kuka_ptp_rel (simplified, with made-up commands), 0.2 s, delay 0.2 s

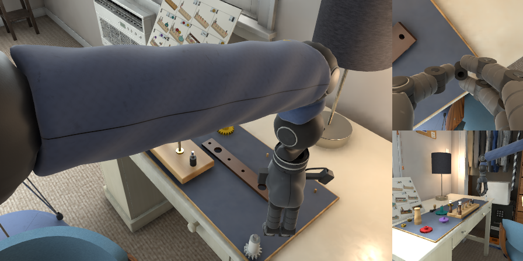R joints 105 66 -122 87 -72 6 -128, 729 -658 89, 0 0 -100, -53 -85 0, 4, tips 0 -14 176, 15 13 178, -15 13 178. Torso joints 703. Base. Camera 402 -949 701, 33 67 -66, 89 -45 -1

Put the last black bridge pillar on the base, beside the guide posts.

PTP_REL {A1 0.46, A2 -0.80, A3 0.41, A4 5.12, A5 -0.24, A6 -1.01, A7 2.40}
GRIP(0.0)
SET_torso({t1 1.3})
